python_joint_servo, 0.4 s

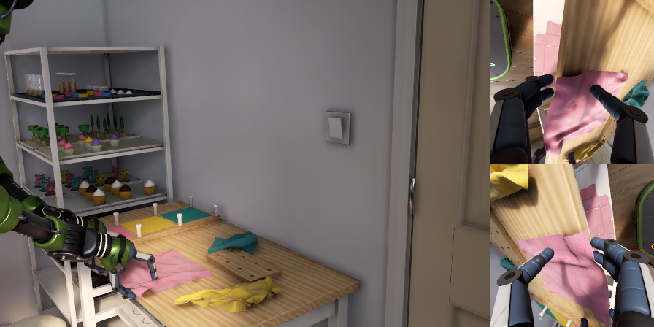R joints -31 -28 82 79 40 127, 352 -186 808, 50 -4 -86, -84 24 -50, 55, tips 0 -37 145, 12 36 147, -12 36 147. L joints -66 -12 72 -82 -63 -63, 351 9 808, 50 0 -87, 86 10 50, 56, tips 0 37 145, 12 -36 146, -12 -36 146. Torso joints 802. Base. Camera -134 -1303 1383, 59 78 -21, 80 -60 -3
right.servo_j([-0.548, -0.481, 1.436, 1.385, 0.704, 2.209])
right.gripper.move(0.055)
right.move_thumb(0.000, -0.037, 0.145)
right.move_index(0.012, 0.036, 0.147)
right.move_middle(-0.012, 0.036, 0.147)
left.servo_j([-1.150, -0.204, 1.252, -1.423, -1.098, -1.094])
left.gripper.move(0.056)
left.move_thumb(0.000, 0.037, 0.145)
left.move_index(0.012, -0.036, 0.146)
left.move_middle(-0.012, -0.036, 0.146)
torso.move(0.802)
base.move(0.000, 0.000, 0.000)

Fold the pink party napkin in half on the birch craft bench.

right.servo_j([-0.659, -0.512, 1.438, 1.435, 0.797, 2.228])
right.gripper.move(0.056)
right.move_middle(-0.012, 0.035, 0.146)
left.servo_j([-1.233, -0.224, 1.263, -1.390, -1.168, -1.071])
